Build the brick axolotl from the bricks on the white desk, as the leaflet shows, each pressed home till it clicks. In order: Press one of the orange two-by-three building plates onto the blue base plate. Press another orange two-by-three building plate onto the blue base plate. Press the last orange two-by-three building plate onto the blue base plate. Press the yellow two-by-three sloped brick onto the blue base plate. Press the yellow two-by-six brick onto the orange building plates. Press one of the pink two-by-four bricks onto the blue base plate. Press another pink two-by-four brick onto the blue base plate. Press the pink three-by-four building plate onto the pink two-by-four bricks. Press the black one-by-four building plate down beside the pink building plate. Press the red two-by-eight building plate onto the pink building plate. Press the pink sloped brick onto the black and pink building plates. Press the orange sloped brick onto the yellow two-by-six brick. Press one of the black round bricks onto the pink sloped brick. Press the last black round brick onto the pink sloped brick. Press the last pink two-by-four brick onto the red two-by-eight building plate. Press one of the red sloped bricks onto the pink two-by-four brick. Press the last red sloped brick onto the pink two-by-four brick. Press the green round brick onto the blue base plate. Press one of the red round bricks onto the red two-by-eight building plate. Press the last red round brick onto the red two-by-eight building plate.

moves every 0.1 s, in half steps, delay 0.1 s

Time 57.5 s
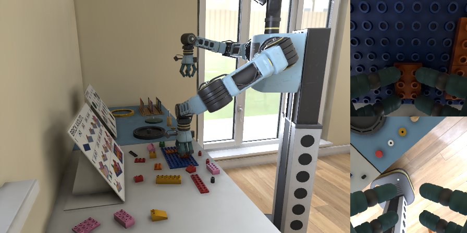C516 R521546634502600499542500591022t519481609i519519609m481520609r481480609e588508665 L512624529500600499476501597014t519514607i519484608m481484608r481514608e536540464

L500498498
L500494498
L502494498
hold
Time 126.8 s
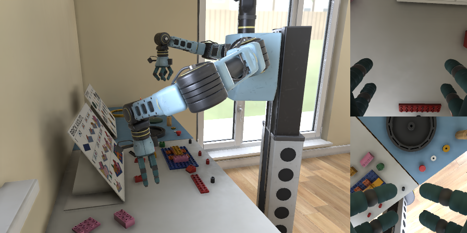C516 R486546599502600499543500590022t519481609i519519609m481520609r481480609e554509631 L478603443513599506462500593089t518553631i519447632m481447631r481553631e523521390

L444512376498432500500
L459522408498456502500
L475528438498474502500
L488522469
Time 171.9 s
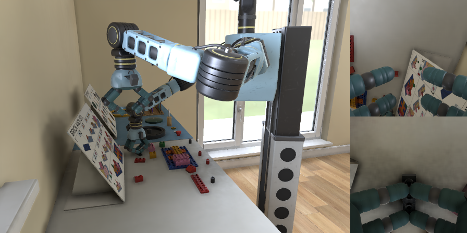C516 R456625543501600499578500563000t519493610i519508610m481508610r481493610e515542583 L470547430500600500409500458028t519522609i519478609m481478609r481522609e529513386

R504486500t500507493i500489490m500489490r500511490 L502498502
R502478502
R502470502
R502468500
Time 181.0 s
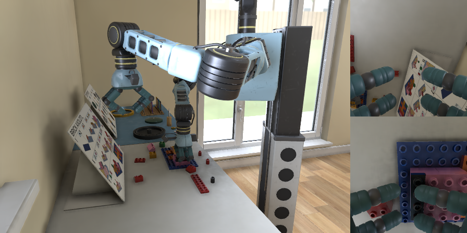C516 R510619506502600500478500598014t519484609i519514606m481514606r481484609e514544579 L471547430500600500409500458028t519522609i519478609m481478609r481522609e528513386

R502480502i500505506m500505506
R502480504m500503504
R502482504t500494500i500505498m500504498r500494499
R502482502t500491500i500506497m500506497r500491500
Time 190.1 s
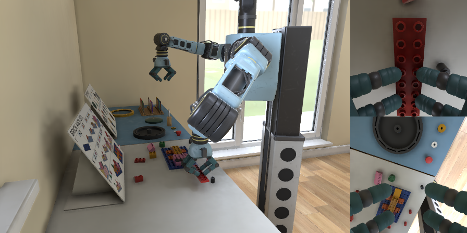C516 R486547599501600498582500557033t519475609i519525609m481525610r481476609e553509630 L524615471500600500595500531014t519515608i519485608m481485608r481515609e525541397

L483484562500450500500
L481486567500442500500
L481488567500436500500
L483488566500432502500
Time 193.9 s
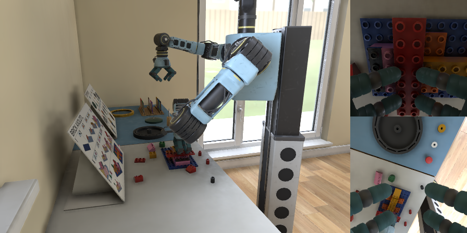C516 R486547599501600498582500557033t519475609i519525609m481525610r481476609e553509630 L509617518501600498478502597014t519515608i519485609m481485609r481515608e514559443

L506502499t500494496i500510493m500511492r500491494
L504506500500500502500
L502510500500500504500
L502516500499500506500
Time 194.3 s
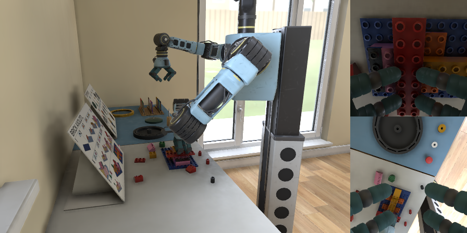C516 R486547599501600498582500557033t519475609i519525609m481525610r481476609e553509630 L510617518500600498478502597014t519515608i519485608m481485609r481515608e514559443

L502522498499500508500
L502526498499500508500
L502528498499500506500t500494497r500490493
L502528498498500504500
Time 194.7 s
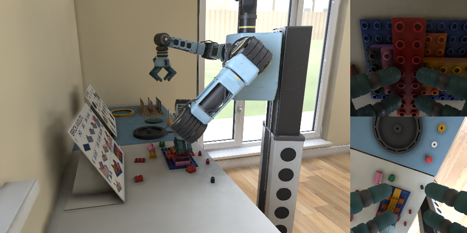C516 R486547599501600498582500557033t519475609i519525609m481525610r481476609e553509630 L510618518496600498478501597014t519515607i519484607m481484608r481515607e514559443

L502528498
L502526498499500494500
L502526498502498486500
L502526498504498479500
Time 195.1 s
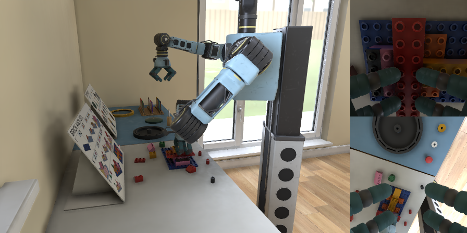C516 R486547598501600498582500557033t519475609i519525609m481525610r481476609e553509630 L510618518496600498478501597015t519515607i519484607m481484606r481515606e514559443

L502528496504498479500
L502528496502500484500
L502526496
L502516496498500500500
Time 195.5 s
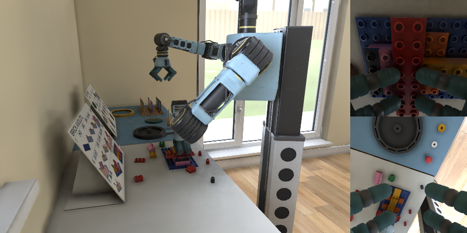C516 R486547599501600498582500557033t519475609i519525609m481525610r481476609e553509630 L510618518505600501478501597015t519515606i519484606m481484607r481515607e514559442

L502504496497500508500
L504498498497500508500
L504494498
L504494498498500502500
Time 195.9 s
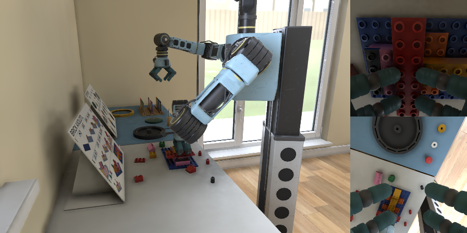C516 R486547599501600498582500557033t519475609i519525609m481525610r481476609e553509630 L510618518502600499478501597015t519515607i519484607m481484608r481515608e514559443

hold
hold
hold
hold
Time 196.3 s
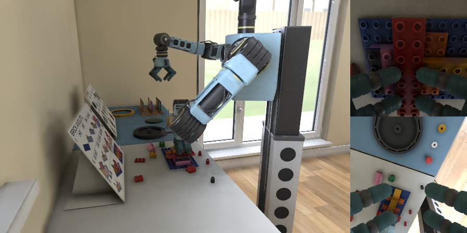C516 R486547599501600498582500557033t519475609i519525609m481525610r481476609e553509630 L510617518501600498478502597014t519515608i519485608m481485608r481515608e513559443

hold
Rt500498503i500502503m500502502r500498503
Rt500490512i500511512m500510511r500489512
Rt500476520i500526520m500525520r500474520
Rt500468518i500535518m500535518r500465518
Rt500470510i500530511m500530511r500470511
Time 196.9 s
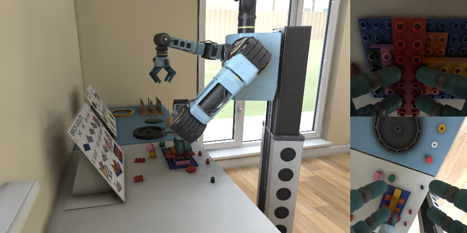C516 R486547599501600498582500557066t519458626i519540625m481540625r481460625e553509630 L510617518501600498478502597014t519515608i519485608m481485608r481515608e513559443

Ri500516504m500517504r500483504
Rt500492500i500509500m500509500r500491500 Li500510493m500510494
hold
hold
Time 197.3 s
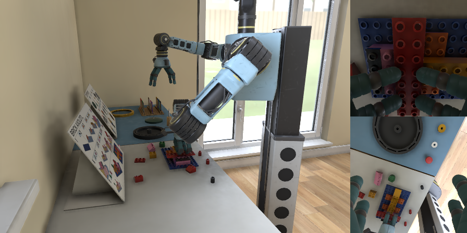C516 R486547599501600498582500557112t519434631i519565631m481565631r481435631e553509630 L510617518501600498478502597014t519515608i519485608m481485608r481515608e513559443

R496490484500502500500t500512500i500488500m500488500r500512500 L502498498502500502500t500497498i500505496m500505497r500495497
R491488471500508500500m500488500r500512500 L502496498504500502500t500500501i500501500m500500499r500501500
R480516452498526500500t500510500 L502492498t500502500i500498500m500498500r500502500
R473554437496548498500t500502500i500494501m500494501r500506501 L500486498t500503500i500497500m500497500r500503500
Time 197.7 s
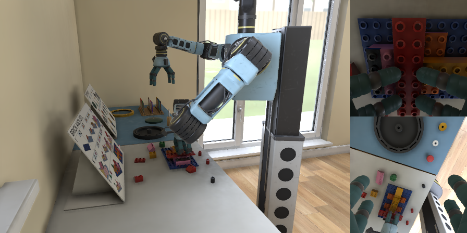C516 R485547595501600498585500553092t519446632i519554631m481554631r481445631e550509629 L510617518501600500478500597015t519516608i519485608m481485608r481516608e514559442

R468588429494570499500t500501500i500499500m500499500r500501500e454518483 L500476498m500496501r500503500
R466602427494586499500t500505500i500492501m500491501r500508501 L500464498t500502501i500497501
R468602427494596501500t500501499i500501499m500501499r500500499 L499450492
R472598429492600501500t500505500i500492500m500492500r500508500 L494440483500498500500t500501501r500501501
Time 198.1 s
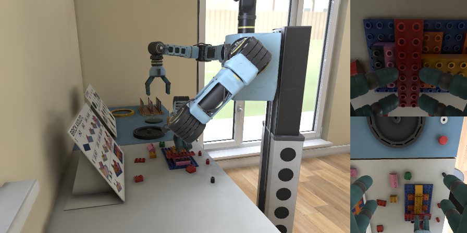C516 R479562584501600495599500511084t519449631i519550632m481549632r481450632e542512626 L510612518501600500477500597021t519519609i519481609m481481609r481519608e512558442

R476594430492602503500t500498500i500504499m500504499r500497499 L486428461502492500500
R478594434493602505500 L475420438500486500500
R476592434493602505500 L462418416500480500500
R476590434493600507500 L452420399498474500500e484450409
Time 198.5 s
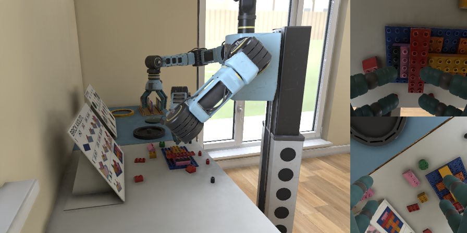C516 R475578572496600492589500455089t519447631i519552631m481552631r481448631e537519622 L506599509500600501471499596022t519519609i519481609m481481609r481519609e510554433

R476596430495600507500i500501500 L447420387498468500500e491444400
R474602427495598507500r500499500 L442420382498466500500e498436396
R474606428495590507500 L444420380498462498500e504426395
R475604436497576508500 L446420379498460498500e513424398
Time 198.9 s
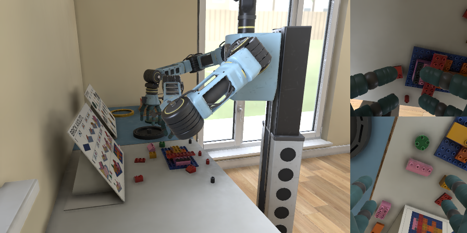C516 R471594560489599493552500414090t519447631i519553631m481553631r481447631e530527615 L497586491500600501454499589022t519519609i519481609m481481609r481519609e510544416

R483588454499552506500 L448420381498458500500
R492570469499530506500 L449422383498456500500
R498542484 L446422381498456500500
L446422379498456498500
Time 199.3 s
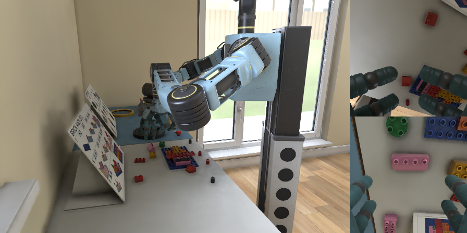C516 R468607554486599496530500405090t519447631i519553631m481553631r481447631e526534609 L489573471499600501434499575022t519519609i519481609m481481609r481519609e515533401

R502506500500502502500 L446420375498458500500
L448420375498460500500
L448420375498462500500
L448420379498466500500
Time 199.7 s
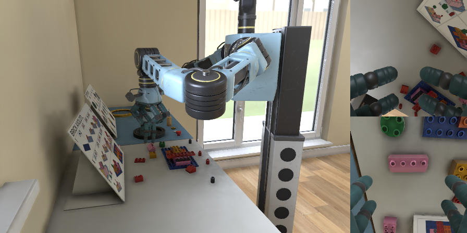C516 R468608554485599496529501404090t519447631i519553631m481553631r481447631e526534609 L480560450499600501418499558022t519519609i519481609m481481609r481519609e523523390

L449426389498470500500
L455434402498476500500
L463448424498484500500
L473462443498490500500
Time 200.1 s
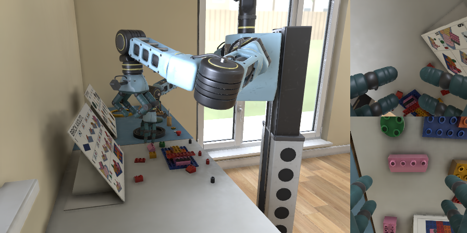C516 R468608554485599496529501404090t519447631i519553631m481553631r481447631e527534609 L472549433499600500411499545022t519519609i519481609m481481609r481519609e528517387

L484478466498494500500
hold
hold
hold
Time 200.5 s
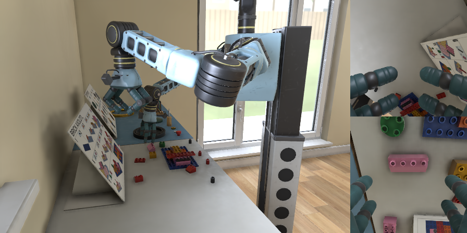C516 R468608554485599496529501404090t519447631i519553631m481553631r481447631e527534609 L470546429500600500410500543022t519519609i519481609m481481609r481519609e528516386

hold
hold
hold
R502500502 L504498504
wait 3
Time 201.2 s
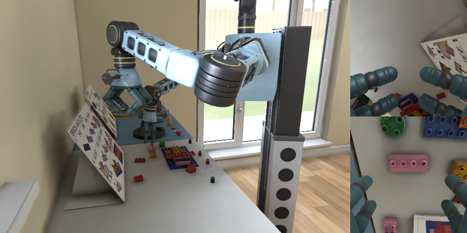C516 R468608554485599496529501404090t519447631i519553631m481553631r481447631e527534609 L470546429499600500410500543022t519519609i519481609m481481609r481519609e528516386

hold
R500512500t500501500i500496501m500496501r500504501
R500528500t500511501i500482501m500482501r500518501
R498542500t500502500i500496501m500495501r500505501
R500550500t500512500i500481499m500481499r500519499
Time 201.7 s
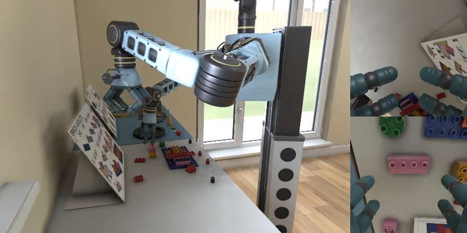C516 R468612554485599496529501404074t519453632i519543632m481543632r481457632e526536608 L470546429499600500410500543022t519519609i519481609m481481609r481519609e528516386

R500548500t500498499i500506499m500506499r500494499
R504542502
R504530500498500500500i500510499
R504518502
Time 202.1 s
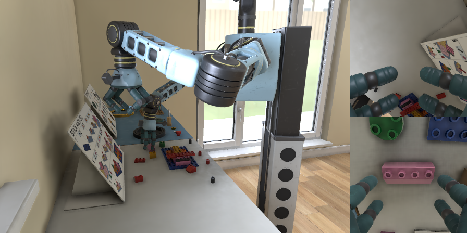C516 R468619554485599496529500404079t519452631i519547632m481547631r481453632e526539606 L470546429499600500410500543022t519519609i519481609m481481609r481519609e528516386

R502510502
R502504502
hold
Rt500506500i500494500m500494500r500505500
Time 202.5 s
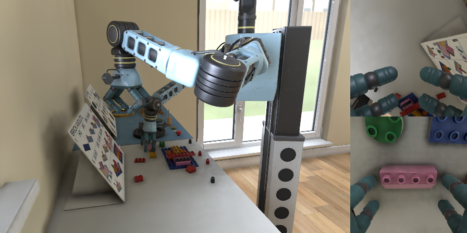C516 R468621554485599495529500404081t519451631i519549631m481548631r481451631e526539606 L470546429499600500410500543022t519519609i519481609m481481609r481519609e528516386

Rt500512500i500488500m500488500r500511500
Rt500512500i500488500r500511500
Rt500511500i500488500m500488500r500511500
Rt500505500i500495500m500495500r500504500
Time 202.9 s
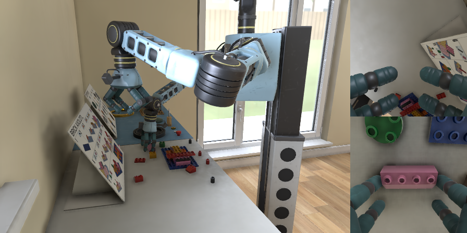C516 R468621554485599495529500404060t519463631i519539631m481537631r481462631e527539606 L470546429499600500410500543022t519519609i519481609m481481609r481519609e528516386

Rt500499500i500501500m500495500r500505500
Rt500505499i500493499m500494499r500507499
Rt500515497i500476496m500478495r500522495
Rt500525493i500462489m500466488r500534488
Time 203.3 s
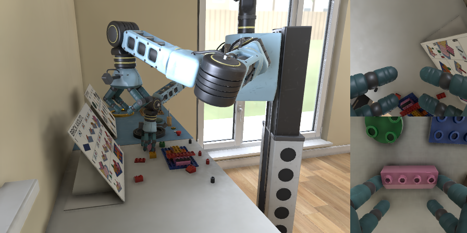C516 R468621554485599495529500404059t519464631i519539631m481528630r481471630e527539606 L470546429499600500410500543022t519519609i519481609m481481609r481519609e528516386

R502494500t500527493i500458487m500468487r500532487
R502488502t500521496i500465491m500486495r500514495
R500476502t500514498i500474495m500507504r500493504
R500468502t500510499i500481497m500514506r500486506
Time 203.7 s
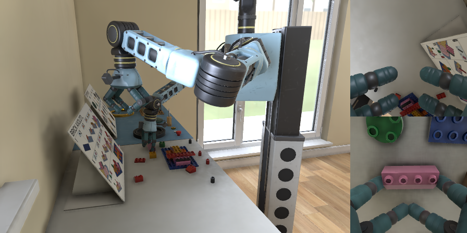C516 R468619554485599495529500404057t519465630i519539631m481507624r481492624e527539606 L470546429499600500410500543022t519519609i519481609m481481609r481519609e528516386

R500460500t500507500i500486499m500516506r500483506
R502458500t500505500i500490499m500515504r500485504
R502468500t500504500i500492499m500512502r500488502
R502482502t500503500i500494500m500509501r500491501
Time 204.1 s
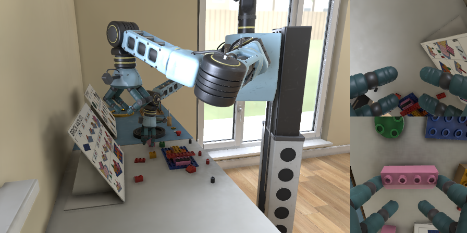C516 R468613554485599495529500404059t519464631i519539631m481524630r481475630e527537608 L470546429499600500410500543022t519519609i519481609m481481609r481519609e528516386

Rt500506499i500489499m500502500r500498500
Rt500511499i500483498m500493499r500507499
Rt500517497i500473495m500483495r500518495
Rt500519496i500470493m500481494r500519494
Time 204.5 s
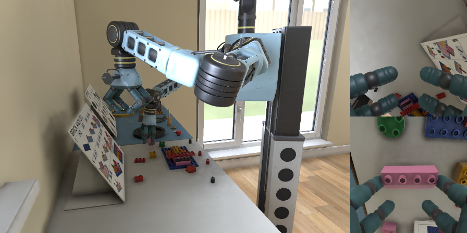C516 R468612554485599495529500404058t519464631i519539631m481521629r481478629e527536608 L470546429499600500410500543022t519519609i519481609m481481609r481519609e528516386

R507492493500496500500t500515497i500475495m500491497r500510497
R518480480500490500500t500511498i500481497m500504501r500496501e494488501
R536474460502476500500t500507500i500486499m500512504r500488504
R556474439500460500500t500505500i500490499m500514504r500485504
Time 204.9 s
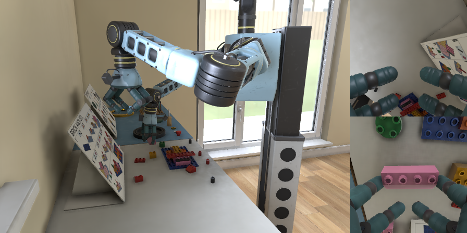C516 R470610551485599495534500406058t519464631i519539631m481516627r481483628e526535608 L470546429500600500410500543022t519519609i519481609m481481609r481519609e528516386

R572478423500440500500t500504500i500492499m500512503r500487503
R579480415500424500500t500504500i500493500
R579482413500414500500t500507499i500488499m500500499r500501500
R579484413500410500500t500512499i500481498m500491498r500510498
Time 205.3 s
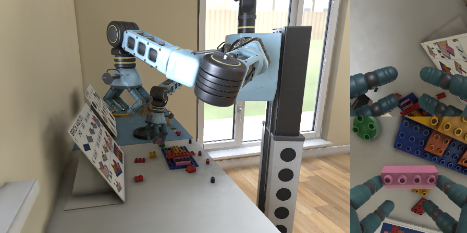C516 R482606538488599490567501426059t519463631i519539631m481526630r481472630e525535607 L470546429500600500410500543022t519519609i519481609m481481609r481519609e528516386

R577486413500408498500t500518497i500472495m500482495r500518495
R577488413500408498500t500517497i500473495m500486496e468496463
R576486411500408498500t500518497r500509498
R580484408498408498500t500514498i500480497m500503501r500497501
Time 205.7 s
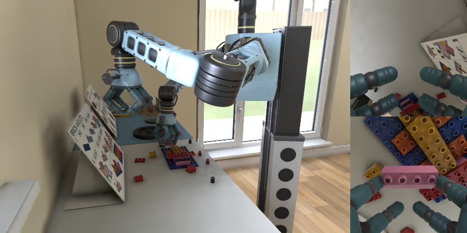C516 R495604524495599486596501470057t519465631i519538631m481511626r481488626e520535601 L470546429500600500410500543022t519519609i519481609m481481609r481519609e528516386

R580486406498414500500t500511499i500484498m500509503r500490503
R578492409498424500500t500509499i500487499m500512504r500488503
R566502424500444500500t500507500i500489499m500511503r500489503
R550516446500466498500t500506500i500491499m500508502r500492502
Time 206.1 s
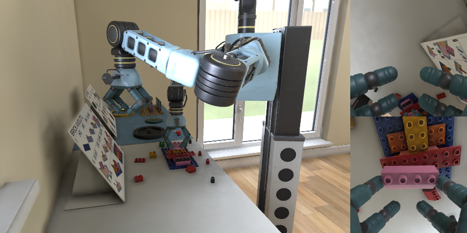C516 R507603509502599485599501515059t519464631i519539631m481521629r481478629e514536591 L470546429500600500410500543022t519519609i519481609m481481609r481519609e528516386

R531530470500484498500t500507500i500490499m500504501r500496501
R517538488t500510499i500484498m500497499r500503499
R508536497498498500500t500513498i500479497m500491498r500509498
R504528502t500513498
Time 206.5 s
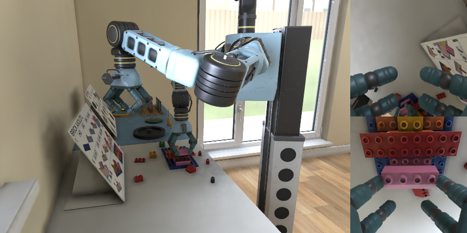C516 R511608505504599485597500522058t519465631i519539631m481522629r481477630e514539586 L470546429499600500410500543022t519519609i519481609m481481609r481519609e528516386

R502518504i500480497m500495499r500505499
R502510504t500510499i500484498m500501500r500498500
R502504502t500508499i500487499m500506501r500494501
Rt500506499i500489499m500508501r500492501
